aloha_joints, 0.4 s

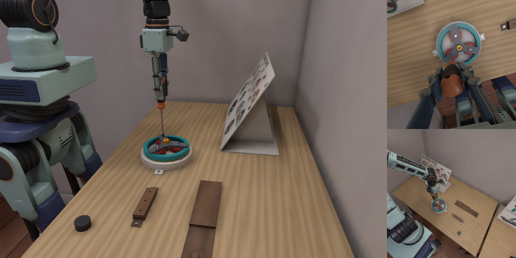R joints -80 43 -76 135 59 51 145, 347 96 215, 0 0 -100, -5 -100 0, 31. Torso joints 451. Base. Camera 600 -701 466, -17 89 -42, 98 19 -1
[-1.400, 0.755, -1.324, 2.354, 1.029, 0.887, 2.538, 0.23, 0.451, 0.000, 0.000, 0.000]

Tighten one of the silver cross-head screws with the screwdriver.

[-1.411, 0.721, -1.327, 2.358, 0.993, 0.869, 2.454, 0.15, 0.451, 0.000, 0.000, 0.000]
